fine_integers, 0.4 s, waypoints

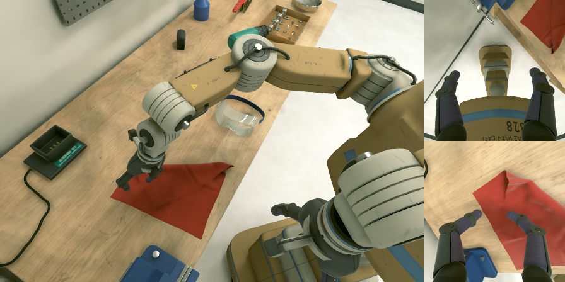R 591 -287 59, 31 -3 -95, -91 -32 -28, 46, tips 0 -32 146, 0 31 146. L 347 4 277, 0 0 -100, 0 -100 0, 126, tips 0 75 146, 0 -74 147. Camera 536 38 709, -22 -52 -82, -96 27 9
59122,-28744,5900,-23932,17327,-4042,4594,0,-3160,14598,0,3094,14650,34690,430,27695,-31403,7,17,12610,0,7457,14601,0,-7409,14653

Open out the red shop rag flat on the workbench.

57372,-28021,5537,-21520,20820,-2356,4614,0,-3215,14593,0,3140,14640,34688,464,27690,-31414,6,5,12610,0,7457,14601,0,-7409,14653
